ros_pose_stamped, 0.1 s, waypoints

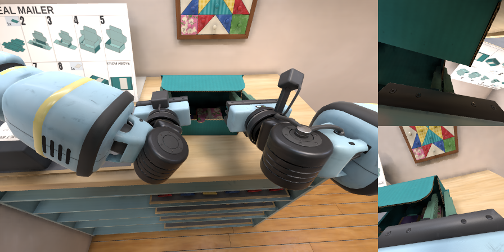R 545 -145 961, 98 4 -19, 4 -100 -1, 16. L 575 42 962, 100 3 -6, -4 100 -7, 2. Base. Head -3 46. Camera 233 -4 1179, 70 -4 -72, -5 -100 0
right_pose: {position: {x: 0.5449, y: -0.1453, z: 0.9610}, orientation: {x: -0.772, y: -0.012, z: -0.635, w: 0.015}}
right_gripper: {position: 0.0161}
left_pose: {position: {x: 0.5749, y: 0.0416, z: 0.9619}, orientation: {x: -0.039, y: 0.727, z: -0.013, w: 0.685}}
left_gripper: {position: 0.0021}
base: {forward: 0.0000, left: 0.0000, turn_left: 0.000}
head: {pan: -0.051, tilt: 0.800}

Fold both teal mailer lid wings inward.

right_pose: {position: {x: 0.5262, y: -0.1453, z: 0.9624}, orientation: {x: -0.815, y: -0.023, z: -0.578, w: 0.016}}
right_gripper: {position: 0.0192}
left_pose: {position: {x: 0.5750, y: 0.0416, z: 0.9616}, orientation: {x: -0.040, y: 0.727, z: -0.010, w: 0.686}}
left_gripper: {position: 0.0002}
base: {forward: 0.0001, left: 0.0006, turn_left: 0.000}
head: {pan: -0.042, tilt: 0.796}
